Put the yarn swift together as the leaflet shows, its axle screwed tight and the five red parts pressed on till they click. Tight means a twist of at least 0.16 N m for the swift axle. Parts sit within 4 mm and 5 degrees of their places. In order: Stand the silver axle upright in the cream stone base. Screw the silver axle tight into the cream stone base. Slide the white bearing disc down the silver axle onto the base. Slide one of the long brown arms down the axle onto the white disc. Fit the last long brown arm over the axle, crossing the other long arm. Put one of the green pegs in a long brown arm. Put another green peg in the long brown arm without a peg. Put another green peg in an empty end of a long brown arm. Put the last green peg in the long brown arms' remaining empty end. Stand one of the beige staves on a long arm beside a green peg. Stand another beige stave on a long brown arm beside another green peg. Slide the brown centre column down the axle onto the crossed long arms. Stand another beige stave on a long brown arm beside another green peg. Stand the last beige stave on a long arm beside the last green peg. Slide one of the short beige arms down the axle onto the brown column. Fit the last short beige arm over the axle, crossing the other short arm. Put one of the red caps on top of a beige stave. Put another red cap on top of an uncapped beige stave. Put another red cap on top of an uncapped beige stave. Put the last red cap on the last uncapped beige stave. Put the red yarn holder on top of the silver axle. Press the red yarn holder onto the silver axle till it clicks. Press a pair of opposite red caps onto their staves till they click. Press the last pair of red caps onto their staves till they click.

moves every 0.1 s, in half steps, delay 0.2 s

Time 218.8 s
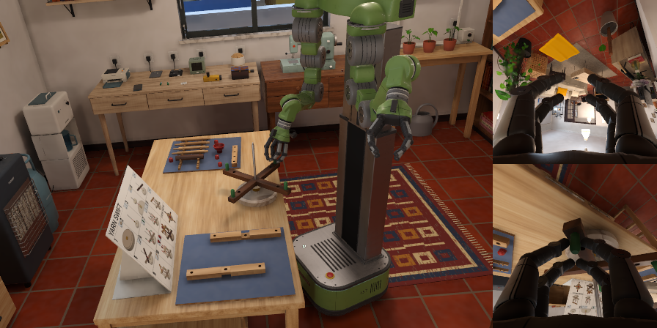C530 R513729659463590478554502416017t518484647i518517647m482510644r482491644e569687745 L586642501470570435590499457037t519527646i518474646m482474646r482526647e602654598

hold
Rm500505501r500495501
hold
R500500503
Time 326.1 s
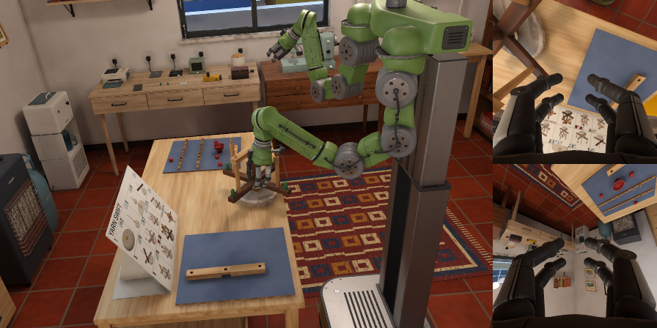C530 R525639748444570545437499423030t518477646i518523646m482523647r482477647e575664688 L496709564480598501526506404036t519526646i518474646m482474646r482526647e577677546

L478556376491512496500
L471552376495512494500
L466548377497512493500
L463550380499514492500
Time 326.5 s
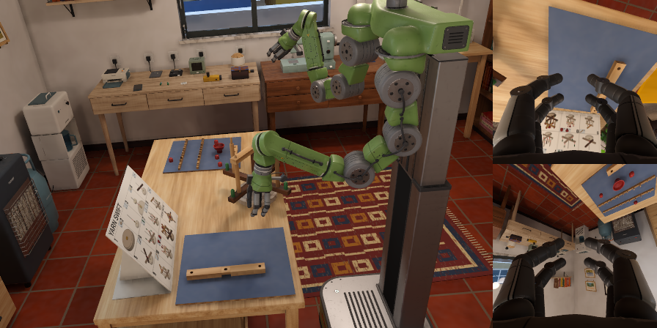C530 R525639748444570545437499423030t518477646i518523646m482523647r482477647e575664688 L492719542482598496518500402036t519526646i518474646m482474646r482526647e576680540

L464556385501514491500
L469566406503512492500
L476572434502510497500
L488566465
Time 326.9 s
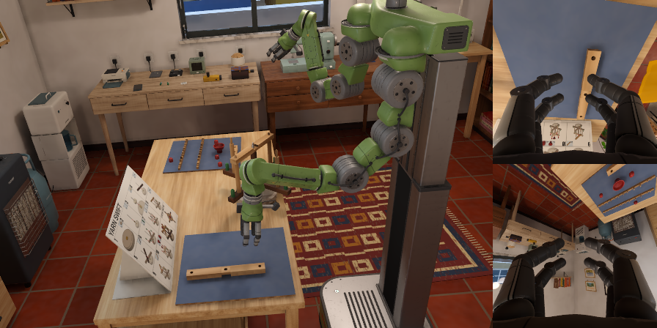C530 R525639748444570545437500423030t518477646i518523646m482523647r482477647e575664688 L484733516489599499507500400036t519526646i518474646m482474646r482526647e566678532

L499550484
L502528497499500502500
hold
hold
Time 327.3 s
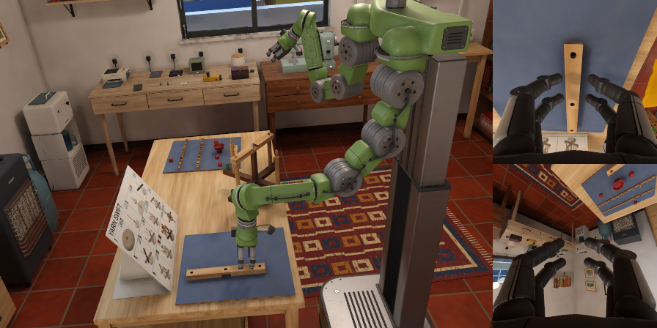C530 R525639748444570545437500423030t518477646i518523646m482523647r482477647e575664688 L482743511490599500505500400036t519526646i518474646m482474646r482526647e564679530

hold
hold
hold
hold
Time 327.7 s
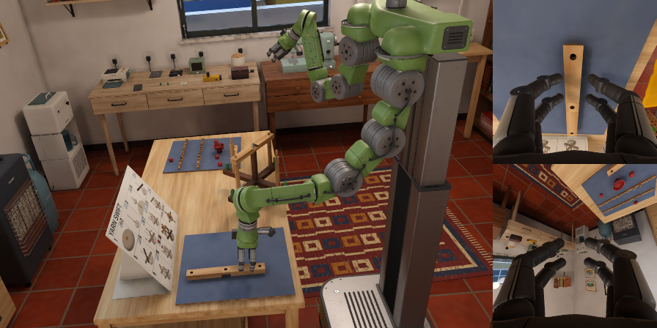C530 R525639748444570545437500423030t518477646i518523646m482523647r482477647e575664688 L482744511489599499505500400036t519526646i518474646m482474646r482526647e564679530

L501500498
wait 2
L503508502
L503518507
L503524507
L502524504500500500500
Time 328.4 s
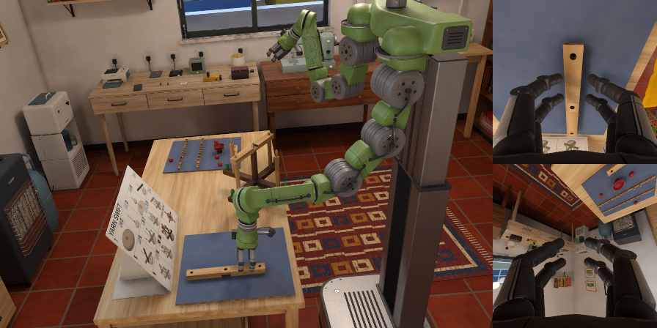C530 R525639748444570545437500423030t518477646i518523646m482523647r482477647e575664688 L482746512489599499505500400036t519526646i518474646m482474646r482526647e564679531

L502522501
L504520501
L504512498
hold
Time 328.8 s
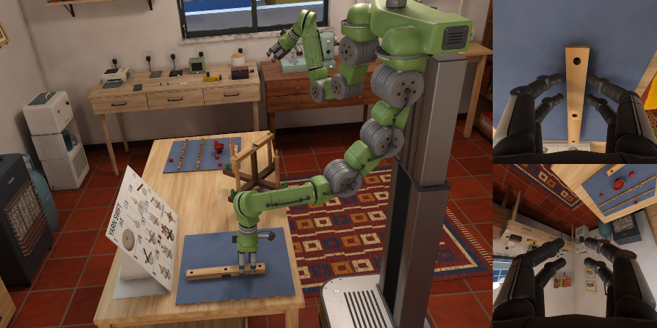C530 R525639748444570545437500423030t518477646i518523646m482523647r482477647e575664688 L482751513490599499504500400036t519526646i518474646m482474646r482526647e563680531

L501500498
hold
Lt500498500i500502500m500502500r500497500
Lt500493500i500508500m500505500r500495500
Lt500491500i500509500
